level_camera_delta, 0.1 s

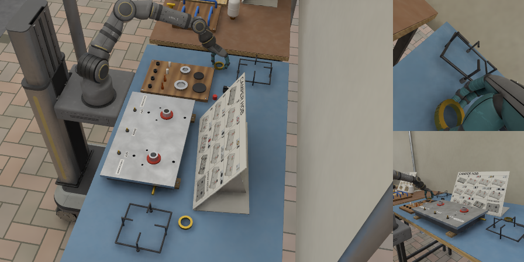R 141 1225 1459, 0 100 0, 91 0 -41, 39, tips 13 11 105, 20 63 106, 6 63 105. Base. Camera 1229, 2 76 65, 100 -3 0

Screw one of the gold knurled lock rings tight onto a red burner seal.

R501482500500500500486t502526495i498487498m500487496
